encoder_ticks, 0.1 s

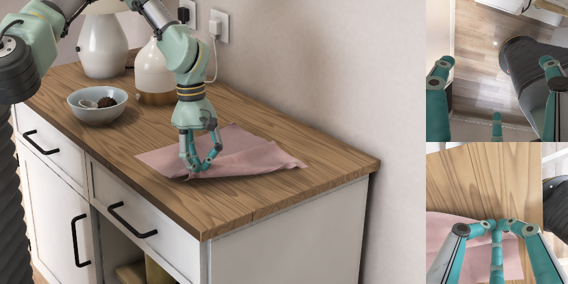R joints 112 9 115 125 71 54 -55, 239 -524 52, -10 -11 -99, -8 99 -10, 3, tips 0 -10 145, 8 4 144, -7 4 144. L joints 117 38 -78 124 -99 125 -42, 331 148 298, 0 0 -100, 0 -100 0, 142, tips 0 82 147, 71 -41 147, -71 -41 147. Torso joints 299. Camera -1073 -762 757, 89 14 -44, 15 -99 0
3326,2149,3358,3470,2856,2660,1419,3,0,-10,145,8,4,144,-7,4,144,3383,2483,1159,3460,917,3469,1565,142,0,82,147,71,-41,147,-71,-41,147,299

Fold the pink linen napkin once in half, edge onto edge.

3270,2057,3336,3474,2835,2622,1528,0,0,-7,144,5,3,143,-4,2,143,3384,2482,1159,3459,918,3470,1565,142,0,82,147,71,-41,147,-71,-41,147,298
